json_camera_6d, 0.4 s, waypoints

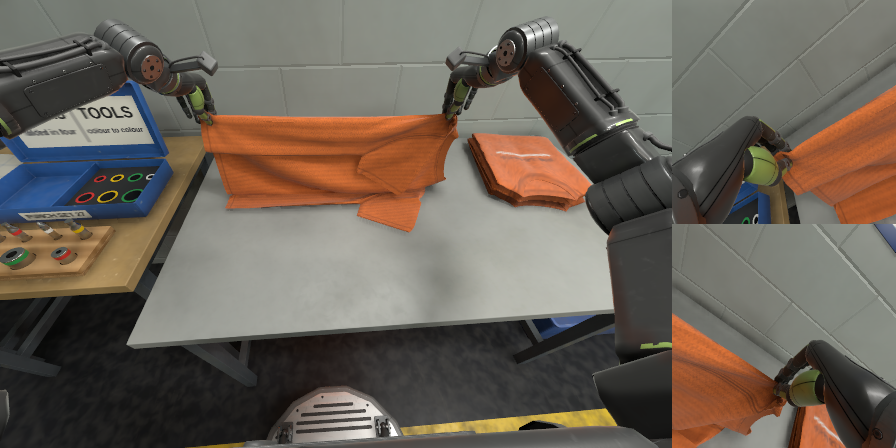R 288 -287 620, -1 49 87, -7 -87 49, 0, tips 16 39 126, 20 53 126, 9 52 127, -13 47 121, -28 49 109. L -310 -256 594, -1 50 87, 7 87 -50, 0, tips 15 -43 122, 22 -55 126, 4 -54 125, -12 -47 122, -28 -49 109. Base. Head -3 48. Camera 1323, 0 -67 -75
{"right": {"position": [0.288, -0.287, 0.620], "rotation": [-0.998, 0.054, -0.044, -0.068, -0.869, 0.491], "gripper": 0.000, "thumb": [0.016, 0.039, 0.126], "index": [0.020, 0.053, 0.126], "middle": [0.009, 0.052, 0.127], "ring": [-0.013, 0.047, 0.121], "little": [-0.028, 0.049, 0.109]}, "left": {"position": [-0.310, -0.256, 0.594], "rotation": [0.997, -0.055, 0.049, 0.072, 0.866, -0.495], "gripper": 0.000, "thumb": [0.015, -0.043, 0.122], "index": [0.022, -0.055, 0.126], "middle": [0.004, -0.054, 0.125], "ring": [-0.012, -0.047, 0.122], "little": [-0.028, -0.049, 0.109]}, "base": [0.000, 0.000, 0.000], "head": [-0.053, 0.837]}

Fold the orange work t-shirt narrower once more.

{"right": {"position": [0.287, -0.293, 0.615], "rotation": [-0.997, 0.058, -0.045, -0.073, -0.864, 0.498], "gripper": 0.000, "thumb": [0.021, 0.081, 0.102], "index": [0.019, 0.029, 0.115], "middle": [0.005, 0.037, 0.119], "ring": [-0.013, 0.047, 0.121], "little": [-0.028, 0.050, 0.109]}, "left": {"position": [-0.310, -0.259, 0.593], "rotation": [0.997, -0.053, 0.050, 0.071, 0.862, -0.501], "gripper": 0.000, "thumb": [0.020, -0.074, 0.105], "index": [0.019, -0.032, 0.115], "middle": [0.004, -0.043, 0.120], "ring": [-0.012, -0.048, 0.122], "little": [-0.028, -0.050, 0.109]}, "base": [0.000, 0.000, 0.000], "head": [-0.053, 0.837]}
